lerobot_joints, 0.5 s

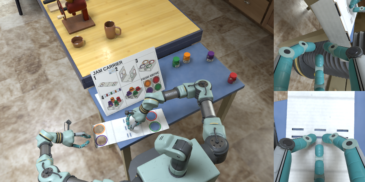R joints 81 33 -90 113 -117 65 -78, 463 6 844, 10 53 -84, 78 -56 -27, 14, tips 0 -15 147, 13 8 147, -14 8 146. L joints 71 49 -87 58 -66 100 -136, 518 260 815, -17 -84 -52, -10 -51 86, 20, tips 0 18 147, 15 -9 146, -16 -9 146. Torso joints 279. Base. Camera -232 274 2143, 55 -25 -79, -45 -89 -3
{"right_j1.pos": 81.2, "right_j2.pos": 32.7, "right_j3.pos": -89.9, "right_j4.pos": 112.9, "right_j5.pos": -117.1, "right_j6.pos": 65.4, "right_j7.pos": -77.5, "right_grip.pos": 10, "right_thumb_x.pos": 0.0, "right_thumb_y.pos": -15.1, "right_thumb_z.pos": 146.6, "right_index_x.pos": 12.7, "right_index_y.pos": 7.6, "right_index_z.pos": 146.9, "right_middle_x.pos": -13.7, "right_middle_y.pos": 7.8, "right_middle_z.pos": 146.4, "left_j1.pos": 71.1, "left_j2.pos": 49.1, "left_j3.pos": -87.4, "left_j4.pos": 58.4, "left_j5.pos": -65.8, "left_j6.pos": 99.9, "left_j7.pos": -135.9, "left_grip.pos": 14, "left_thumb_x.pos": 0.0, "left_thumb_y.pos": 18.2, "left_thumb_z.pos": 146.6, "left_index_x.pos": 15.2, "left_index_y.pos": -8.7, "left_index_z.pos": 146.3, "left_middle_x.pos": -15.5, "left_middle_y.pos": -9.1, "left_middle_z.pos": 146.0, "t1.pos": 279.4, "forward.pos": 0.0, "left.pos": 0.0, "turn_left.pos": 0.0}

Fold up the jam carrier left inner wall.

{"right_j1.pos": 80.5, "right_j2.pos": 32.6, "right_j3.pos": -90.1, "right_j4.pos": 112.6, "right_j5.pos": -117.3, "right_j6.pos": 65.0, "right_j7.pos": -77.5, "right_grip.pos": 20, "right_thumb_x.pos": 0.0, "right_thumb_y.pos": -15.0, "right_thumb_z.pos": 146.5, "right_index_x.pos": 13.0, "right_index_y.pos": 7.7, "right_index_z.pos": 147.0, "right_middle_x.pos": -31.7, "right_middle_y.pos": 16.8, "right_middle_z.pos": 153.4, "left_j1.pos": 70.3, "left_j2.pos": 49.3, "left_j3.pos": -87.0, "left_j4.pos": 65.7, "left_j5.pos": -67.3, "left_j6.pos": 91.0, "left_j7.pos": -127.6, "left_grip.pos": 14, "left_thumb_x.pos": 0.0, "left_thumb_y.pos": 18.9, "left_thumb_z.pos": 146.8, "left_index_x.pos": 16.0, "left_index_y.pos": -8.9, "left_index_z.pos": 146.5, "left_middle_x.pos": -15.6, "left_middle_y.pos": -9.2, "left_middle_z.pos": 146.3, "t1.pos": 279.1, "forward.pos": 0.0, "left.pos": 0.2, "turn_left.pos": 0.0}
